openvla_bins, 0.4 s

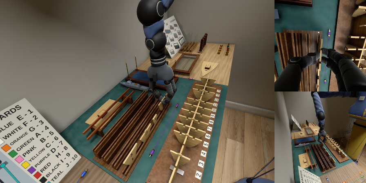R 120 33 631, 20 82 54, 82 16 -55, 0, tips 0 -11 176, 15 10 178, -15 10 177. Base. Camera 509, -12 -79 -59

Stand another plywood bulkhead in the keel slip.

131 91 101 137 188 172 0 128 128 128 128 128 128 128 128 128 128 128 128
